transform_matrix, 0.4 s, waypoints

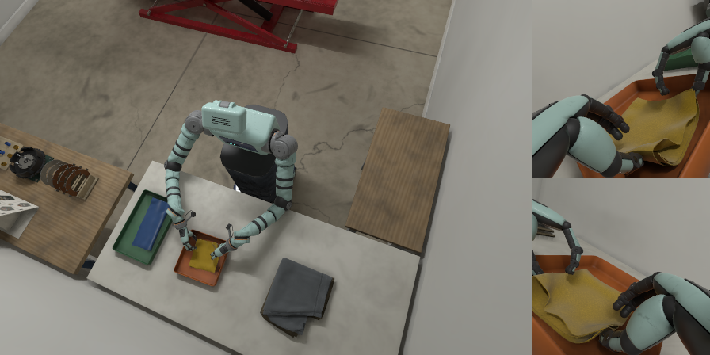R 652 -72 37, 14 50 -85, 92 25 30, 28, tips 13 19 104, 18 59 105, 3 60 105. L 651 48 40, 12 -47 -88, -88 35 -31, 29, tips 13 -19 105, 18 -60 105, 4 -60 105. Base. Camera 691 503 1580, -30 -21 -93, -35 93 -10
right matrix: -0.367 0.919 0.144 0.652 0.827 0.251 0.504 -0.072 0.427 0.304 -0.852 0.037; gripper: 0.028; thumb: 0.013 0.019 0.104; index: 0.018 0.059 0.105; middle: 0.003 0.060 0.105
left matrix: -0.453 -0.884 0.117 0.651 -0.811 0.354 -0.465 0.048 0.370 -0.305 -0.877 0.040; gripper: 0.029; thumb: 0.013 -0.019 0.105; index: 0.018 -0.060 0.105; middle: 0.004 -0.060 0.105
base: 0.000 0.000 0.000

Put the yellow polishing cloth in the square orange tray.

right matrix: -0.367 0.919 0.144 0.652 0.827 0.251 0.504 -0.073 0.427 0.304 -0.852 0.039; index: 0.018 0.060 0.105; middle: 0.004 0.061 0.105
left matrix: -0.453 -0.883 0.119 0.649 -0.811 0.354 -0.465 0.049 0.369 -0.307 -0.877 0.040
